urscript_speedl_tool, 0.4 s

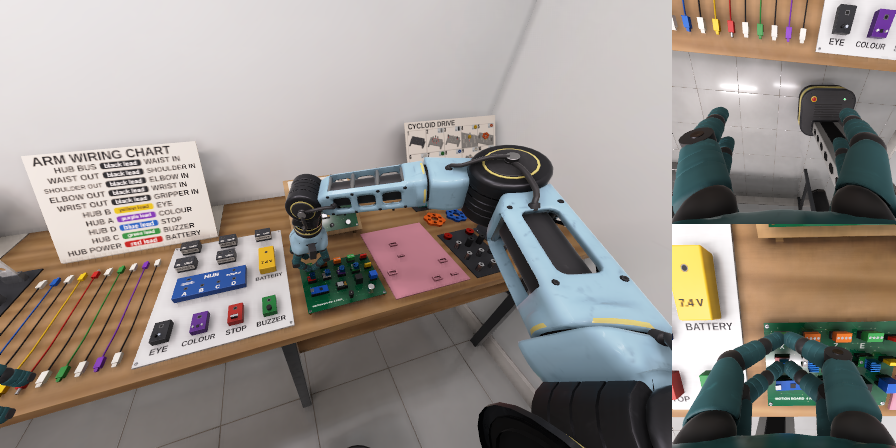R -66 442 387, -5 98 17, 96 1 27, 0, tips 19 -7 130, 19 6 130, -19 7 130, -19 -7 130. L -434 312 50, 0 100 0, 94 0 35, 112, tips 19 66 131, 19 -66 131, -19 -66 131, -19 66 131. Base. Camera 1303, 0 63 77, 100 0 0

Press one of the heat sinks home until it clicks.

speedl(in_tool([-0.007, 0.001, 0.000, 0.00, 0.00, 0.00]), a=5) # right
rq_move(255) # right
set_thumb([0.000, 0.000, 0.000]) # right
set_index([0.000, 0.000, 0.000]) # right
set_middle([0.000, 0.000, 0.000]) # right
set_ring([0.000, 0.000, 0.000]) # right
speedl(in_tool([0.000, 0.000, 0.000, 0.00, 0.00, 0.00]), a=5) # left
rq_move(0) # left
set_thumb([0.000, 0.000, 0.000]) # left
set_index([0.000, 0.000, 0.000]) # left
set_middle([0.000, 0.000, 0.000]) # left
set_ring([0.000, 0.000, 0.000]) # left
set_base([0.000, 0.000, 0.000])
